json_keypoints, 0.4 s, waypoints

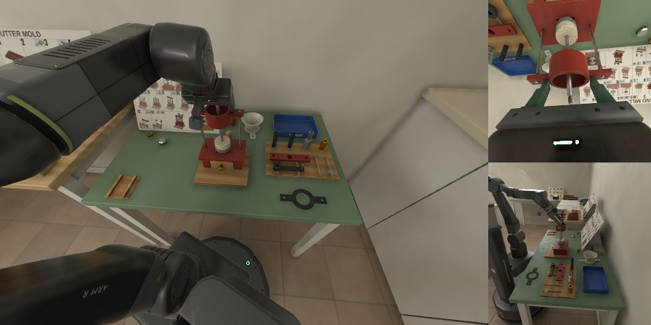R 147 -409 260, 26 -57 -78, 91 42 0, 79. Base. Head -61 50. Camera -133 -68 525, 31 -56 -77, -88 -48 0
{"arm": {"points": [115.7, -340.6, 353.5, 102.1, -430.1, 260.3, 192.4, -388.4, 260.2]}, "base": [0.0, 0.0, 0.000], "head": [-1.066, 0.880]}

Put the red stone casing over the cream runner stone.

{"arm": {"points": [115.3, -340.1, 343.9, 106.2, -427.5, 250.7, 187.4, -390.1, 250.5]}, "base": [-0.3, 0.0, 0.000], "head": [-1.063, 0.879]}
